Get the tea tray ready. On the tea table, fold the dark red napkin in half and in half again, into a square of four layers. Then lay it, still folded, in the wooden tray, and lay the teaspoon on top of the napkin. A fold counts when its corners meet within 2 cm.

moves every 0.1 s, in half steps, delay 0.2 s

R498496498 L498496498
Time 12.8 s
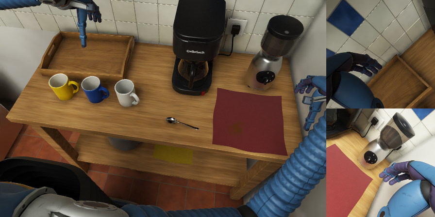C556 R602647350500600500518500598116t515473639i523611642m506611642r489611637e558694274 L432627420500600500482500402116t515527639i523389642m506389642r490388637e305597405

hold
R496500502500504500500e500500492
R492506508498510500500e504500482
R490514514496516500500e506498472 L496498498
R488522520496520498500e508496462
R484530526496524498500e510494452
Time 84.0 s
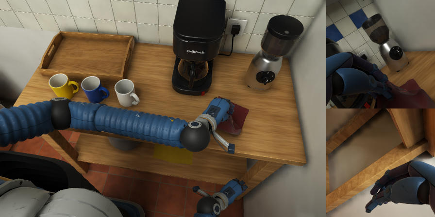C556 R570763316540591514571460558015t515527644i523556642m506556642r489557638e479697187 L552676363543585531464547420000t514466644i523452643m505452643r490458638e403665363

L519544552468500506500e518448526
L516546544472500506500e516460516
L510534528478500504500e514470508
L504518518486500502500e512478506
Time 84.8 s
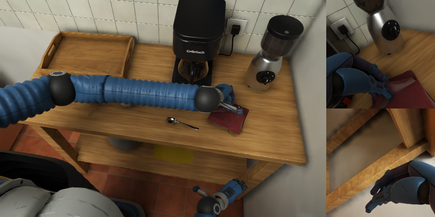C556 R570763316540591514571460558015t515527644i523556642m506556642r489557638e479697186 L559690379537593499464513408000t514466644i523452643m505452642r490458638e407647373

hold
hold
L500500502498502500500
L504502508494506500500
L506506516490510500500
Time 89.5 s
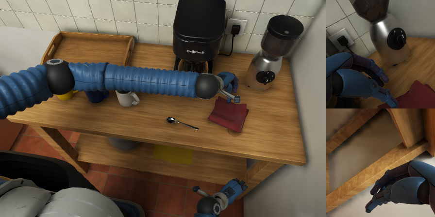C556 R570763316540591514571460558015t515527644i523556642m506556642r489557638e479697186 L562687391537593502455520413037t515485644i523432642m506432642r489431638e407639378

L458504456492508518500e492496508
L466512462492508518500e500498502
L480518476494506514500e508500496
L492520488496504508500
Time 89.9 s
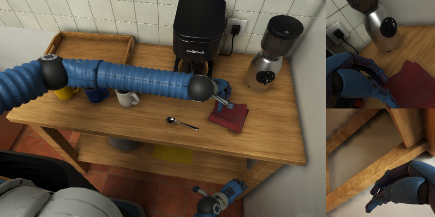C556 R570763316540591514571460558015t515527644i523556642m506556642r489557638e479697186 L552688381525597495449509414040t514486644i523431642m506431642r489430638e403637382

L502518498498502504500
L506514504
L506512508
L506512508
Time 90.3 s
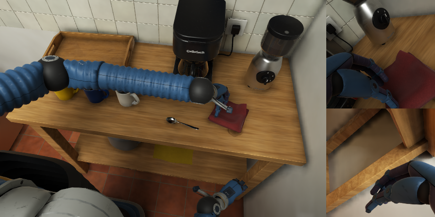C556 R570763316540591514571460558015t515527644i523556642m506556642r489557638e479697186 L551693379520598492447504416040t514487644i523431642m506431642r489430638e403638381

L506512508
L506510506
L504506504
L502502502
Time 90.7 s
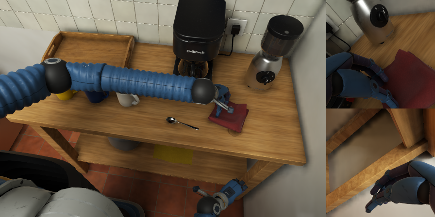C556 R570763316540591514571460558015t515527644i523556642m506556642r489557638e479697186 L552697381519598492447503415040t514487644i523431642m506431642r489430638e405639380

hold
hold
L498496498
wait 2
L498482500t500503500i500496500m500496500r500497500
L496468502t500507499i500493500m500493500r500493500
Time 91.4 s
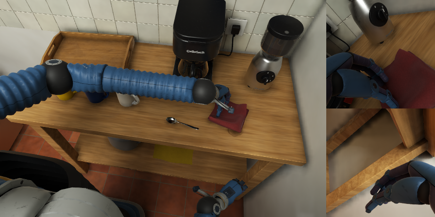C556 R570763316540591514571460558015t515527644i523556642m506556642r489557638e479697186 L553698382520598492447504415040t514487644i523431642m506431642r489430638e406640379

L492464500500498500500t500510499i500490500m500490500r500490500e508484504
L490472494500496502500t500511499i500490500m500490500r500490500e504482504
L488484488502496504500t500509499i500492500m500492500r500492500e506488500
L486492484
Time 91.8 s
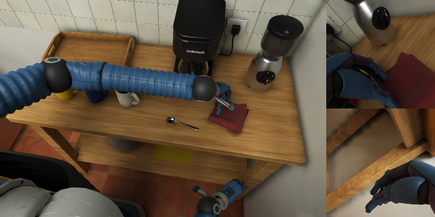C556 R570763316540591514571460558015t515527644i523556642m506556642r489557638e479697186 L553694382520598492447503415054t514493644i523424642m506424642r489423638e405638380

L484496482500498504500
L484496482500498506500
L490504490500498504500
L498510500
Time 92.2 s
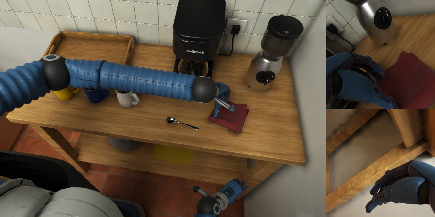C556 R570763316540591514571460558015t515527644i523556642m506556642r489557638e479697186 L550692380517598493449503414070t514501643i523416642m506416642r489415638e405636381

L500514504
L502514504
L502512504
L502510504
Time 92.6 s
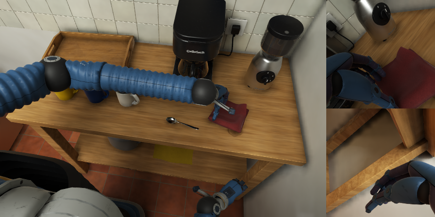C556 R570763316540591514571460558015t515527644i523556642m506556642r489557638e479697186 L550694379516599493450502414070t514502643i523416642m506416642r489415638e405637380

L500510504
L500510504
L500506502
hold
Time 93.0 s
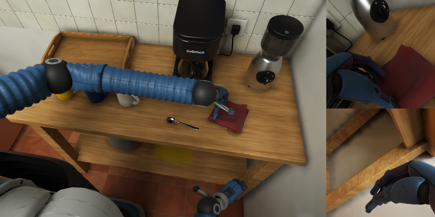C556 R570763316540591514571460558015t515527644i523556642m506556642r489557638e479697186 L550698380516599493450502414071t514502643i523416642m506416642r489415638e406639379

hold
hold
hold
L498498498
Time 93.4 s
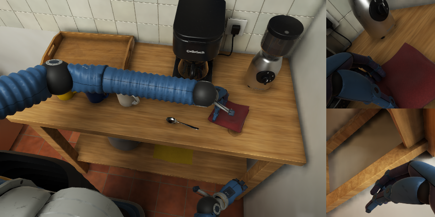C556 R570763316540591514571460558015t515527644i523556642m506556642r489557638e479697186 L551699381516599493450502414071t514502643i523416642m506416642r489415638e406639379

L498500498
L498502498
L498502498t501499500
L498502498
hold
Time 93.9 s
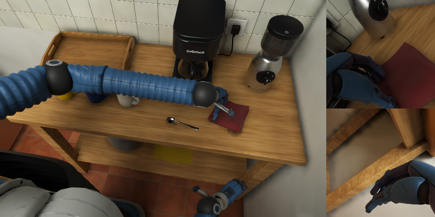C556 R570763316540591514571460558015t515527644i523556642m506556642r489557638e479697186 L551699381516599493450502414071t514502643i523416642m506416642r489415638e406640378

hold
L498500500t501503499i500497500m499496500r500497500
L498500502t501507499i500493500m499492500r500493500
L500500504t501509498i500493500m500489500r500493500
L502500504t500508498m500490500
L502500504t499504499i500498500
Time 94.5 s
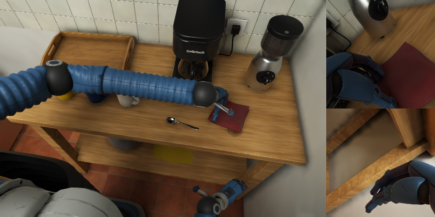C556 R570763316540591514571460558015t515527644i523556642m506556642r489557638e479697186 L551700381516599493450502414080t516506642i523411642m506412642r489410638e406640378

L500500504t499499500
L500500504
Lt500498501m500498501
Lm500499501
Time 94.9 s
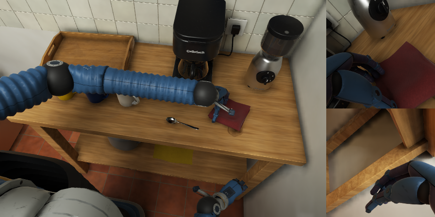C556 R570763316540591514571460558015t515527644i523556642m506556642r489557638e479697186 L551700382516599493450502414089t515511640i523408642m506406641r489408638e407640378

L498498500498500500500
Lm500499502
Lm500500502
L496492498502500500500
L496484496504498498500
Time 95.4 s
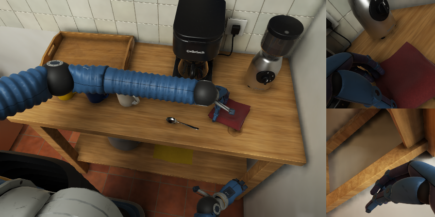C556 R570763316540591514571460558015t515527644i523556642m506556642r489557638e479697186 L552700382516598493450502414087t515509641i523408642m506406642r489408638e407640378

L492474494510496494500
L490462492522494490500m500501499
L486456488530492486500m500502499e492516498
L488460486530492486500e492528490
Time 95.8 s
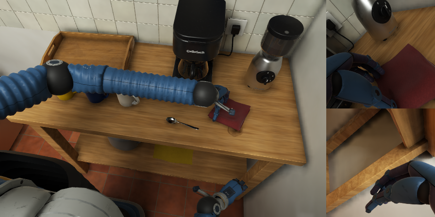C556 R570763316540591514571460558015t515527644i523556642m506556642r489557638e479697186 L551697382518598497451506413087t515509641i523408642m506406643r489408638e406639379

L488472490526494488500e496528488
L492482494520496492500e500520488
L494490496512498496500e502518488
L498494496
